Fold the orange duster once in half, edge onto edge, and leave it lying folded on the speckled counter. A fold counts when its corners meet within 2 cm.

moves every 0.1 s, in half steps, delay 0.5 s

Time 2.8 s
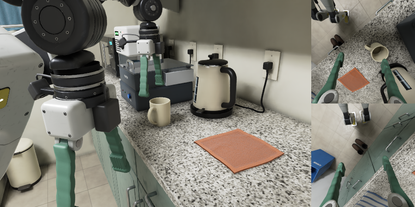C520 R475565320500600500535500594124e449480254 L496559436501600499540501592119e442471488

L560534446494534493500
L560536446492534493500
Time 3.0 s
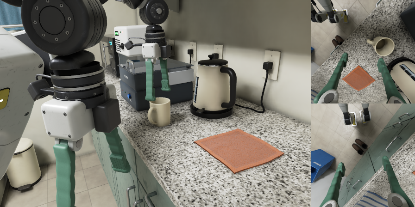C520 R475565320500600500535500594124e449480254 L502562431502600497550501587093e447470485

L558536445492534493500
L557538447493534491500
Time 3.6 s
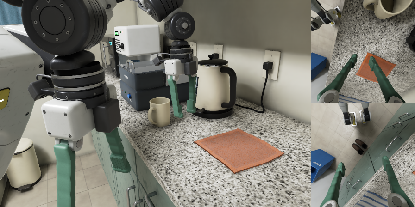C520 R475565320500600500535500594124e449480254 L522573412505599490579502561040e468469473

L514516486
hold
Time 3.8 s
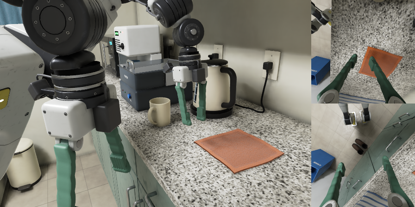C520 R475565320500600500535500594124e449480254 L528577407506599487587501550040e474470468

L503502499
hold
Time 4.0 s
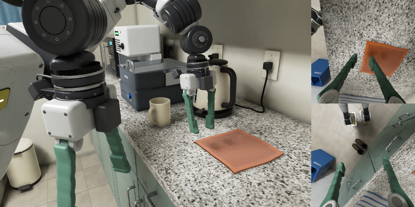C520 R475565320500600500535500594124e449480254 L533581402507599485590500543040e479471464

hold
L510514487
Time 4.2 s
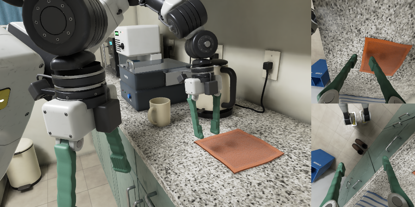C520 R475565320500600500535500594124e449480254 L535584400506599485591500541040e483472461

L520528471
L521540469e535522475
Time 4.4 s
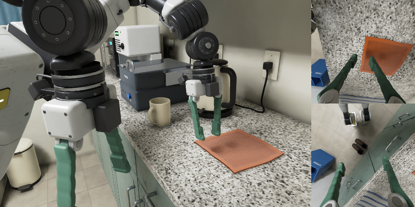C520 R475565320500600500535500594124e449480254 L535584399507599485591500541040e484473461

L515544478e534536490
L508538490e524532499
L503530497
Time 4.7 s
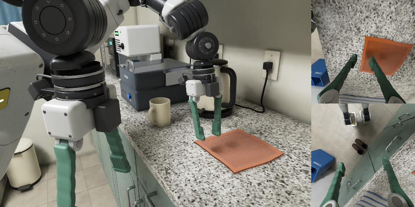C520 R475565320500600500535500594124e449480254 L535584400507599484591500541040e484473461

L501522498
L498516499
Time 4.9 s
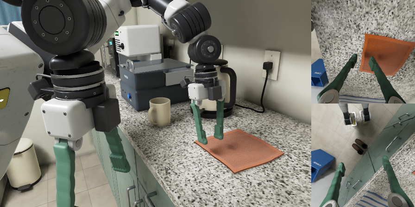C520 R475565320500600500535500594124e449480254 L538587396507599484591500541040e487474457

hold
hold
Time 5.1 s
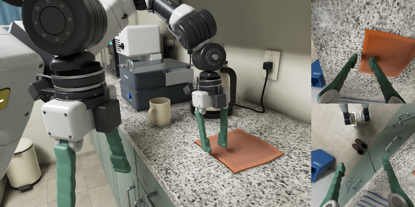C520 R475565320500600500535500594124e449480254 L539592394507599485591500541040e491478456

hold
L498510499499500502460
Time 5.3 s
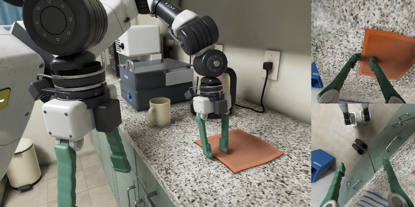C520 R475565320500600500535500594124e449480254 L540596393507599484591500541040e493480455

hold
hold
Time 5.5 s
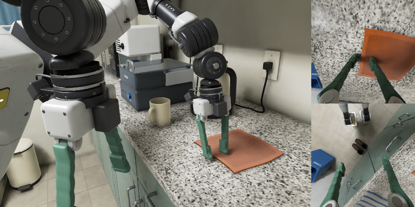C520 R475565320500600500535500594124e449480254 L540596393508599485591499542040e493480455

hold
L497510501
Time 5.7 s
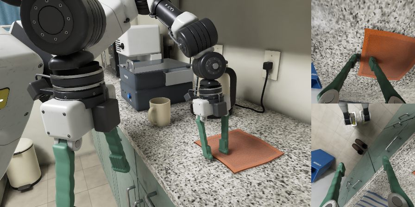C520 R475565320500600500535500594124e449480254 L540596393508599485591499542040e493480455

hold
hold
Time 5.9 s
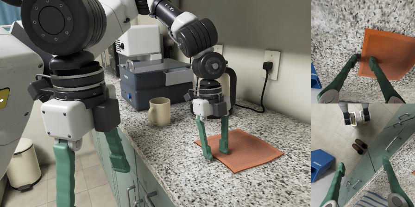C520 R475565320500600500535500594124e449480254 L540596393509599485591498542040e493480455

hold
hold
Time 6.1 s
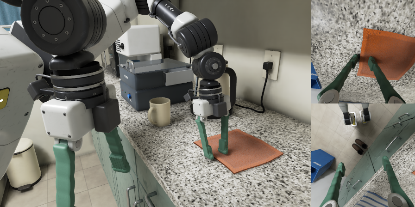C520 R475565320500600500535500594124e449480254 L540597393509598485591498542029e493480455

hold
L505486504
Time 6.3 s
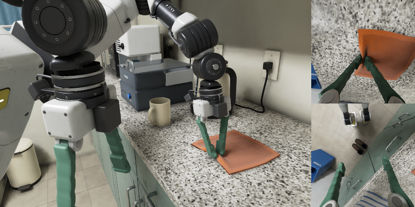C520 R475565320500600500535500594124e449480254 L540597393508599485591499542008e493481455

L513464510
L528450515
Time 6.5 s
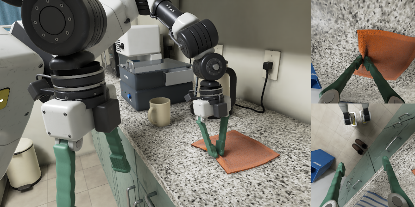C520 R475565320500600500535500594124e449480254 L540597393508598485591499542004e493481455

L540448520
L551456522
L560472528
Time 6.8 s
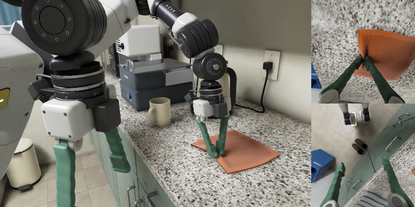C520 R475565320500600500535500594124e449480254 L540597393508599485591499542004e493481455

L566490530
L566504530500498500500
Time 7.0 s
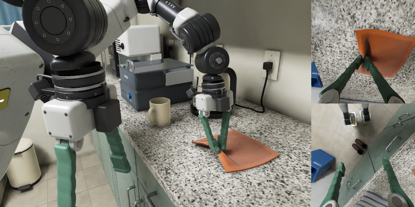C520 R475565320500600500535500594124e449480254 L542592395507598484591500542004e492479456

L560524528
L551540524
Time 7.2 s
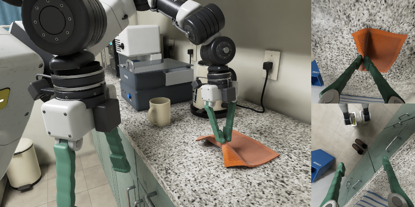C520 R475565320500600500535500594124e449480254 L547586397507598484591500542004e491477455

L537544516
L520540510
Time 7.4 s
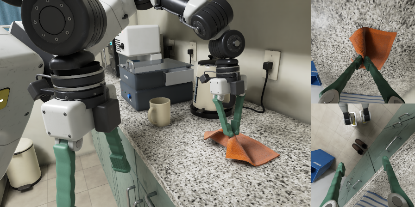C520 R475565320500600500535500594124e449480254 L554584400507599484591500542004e491476454

L507524505
L502506501
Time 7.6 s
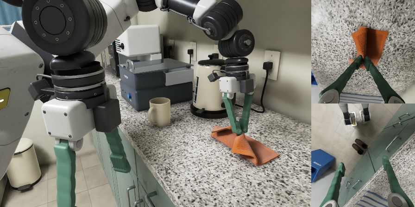C520 R475565320500600500535500594124e449480254 L561585403506599484591501542004e494478451

hold
hold
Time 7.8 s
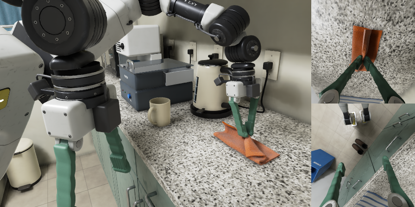C520 R475565320500600500535500594124e449480254 L566590406506599484591501542004e497481449

hold
hold
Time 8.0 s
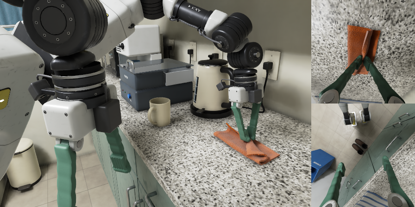C520 R475565320500600500535500594124e449480254 L568594407507599484591501542004e499484448

L500500500500500500540
L500500500500500500540
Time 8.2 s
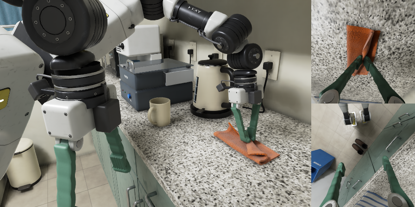C520 R475565320500600500535500594124e449480254 L568594407507599484591500542004e499485448

L500500500500500500540
L500500500500500500540
L500500500500500500540
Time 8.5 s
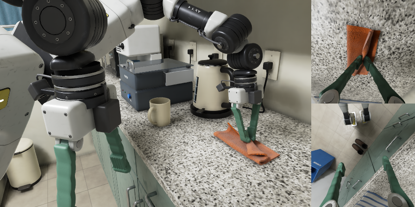C520 R475565320500600500535500594124e449480254 L568594407507599484591500542004e499485448

L500500500500500500531
hold
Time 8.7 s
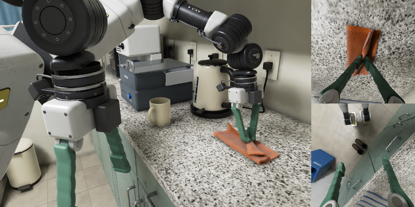C520 R475565320500600500535500594124e449480254 L568594407507599484591500542010e499485448

hold
L502498501
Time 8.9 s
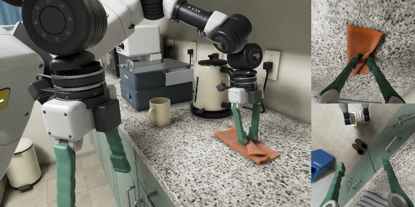C520 R475565320500600500535500594124e449480254 L568594407507599484591500542032e499485448

L502494501
L504486501
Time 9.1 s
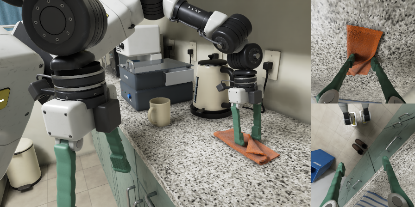C520 R475565320500600500535500594124e449480254 L568594407507599484591500542061e499485448

L507476503
L509464504e496496505
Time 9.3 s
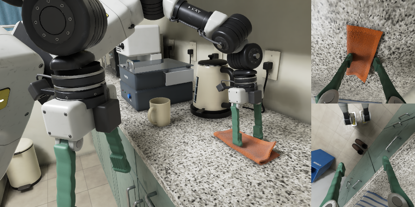C520 R475565320500600500535500594124e449480254 L568594407507599484591500542070e499485448

L506450502e492490505
L491446496
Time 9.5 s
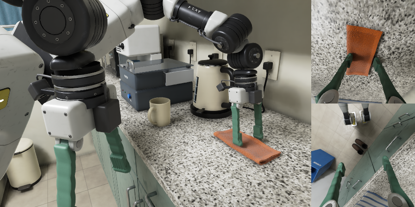C520 R475565320500600500535500594124e449480254 L568594407507599484591500542070e499485448

L465450484
L440458472
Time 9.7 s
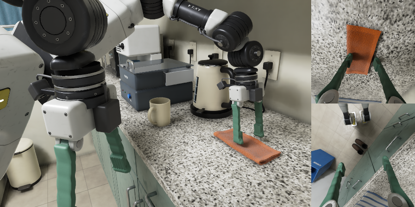C520 R475565320500600500535500594124e449480254 L569592407507599484591500542070e499484448

L421468465
L414476462
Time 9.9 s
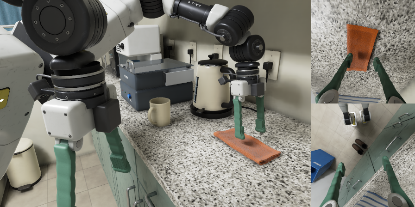C520 R475565320500600500535500594124e449480254 L570587407507598484591500542070e498483448

L414478462
L423480466
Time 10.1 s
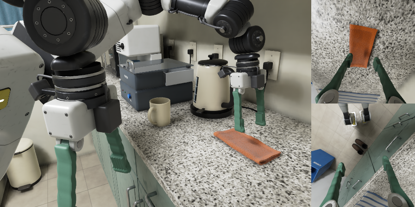C520 R475565320500600500535500594124e449480254 L568581407507598484591500542070e497481449

L440480472
L460486482
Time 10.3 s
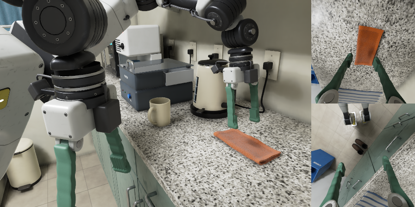C520 R475565320500600500535500594124e449480254 L561577403508598484591500542070e493477451

L484494492
L496500499
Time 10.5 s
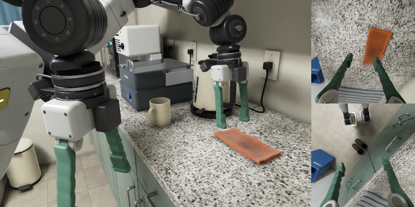C520 R475565320500600500535500594124e449480254 L551574399508598485591499542070e489475455

hold
hold
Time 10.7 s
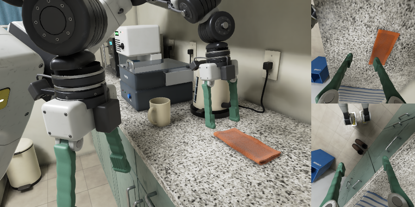C520 R475565320500600500535500594124e449480254 L543572395508598485591499542070e486473457

hold
hold
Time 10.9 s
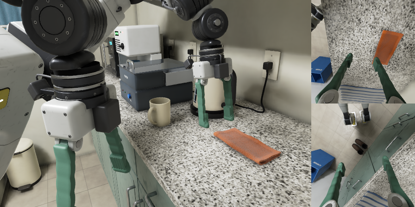C520 R475565320500600500535500594124e449480254 L539570394508598485591499542070e484472458

hold
hold
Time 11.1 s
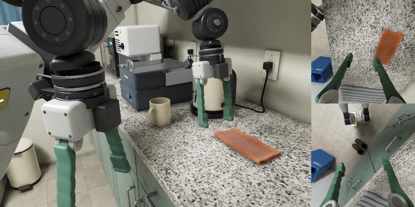C520 R475565320500600500535500594124e449480254 L539571394507599484591500542070e484471458

hold
hold
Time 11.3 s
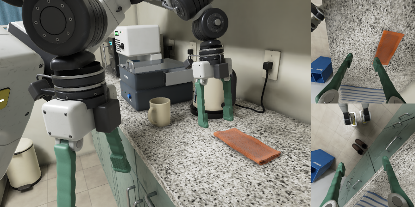C520 R475565320500600500535500594124e449480254 L539571394507599484591500542070e484471458

hold
hold
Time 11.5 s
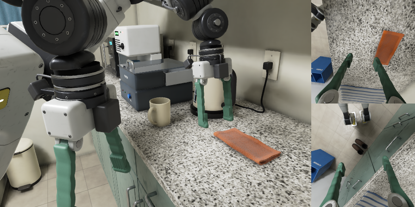C520 R475565320500600500535500594124e449480254 L539571394507599484591500542070e484472458

hold
hold
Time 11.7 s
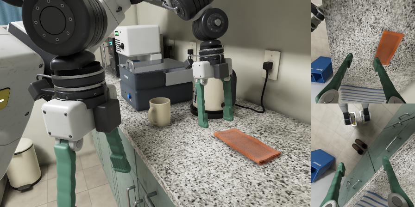C520 R475565320500600500535500594124e449480254 L539571394507599484591500542070e484472458

hold
hold
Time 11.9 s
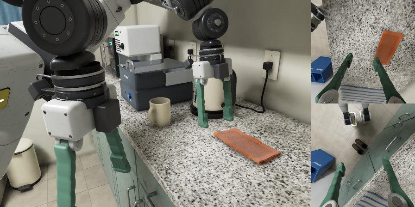C520 R475565320500600500535500594124e449480254 L539571394507599484591500542070e484472458

done
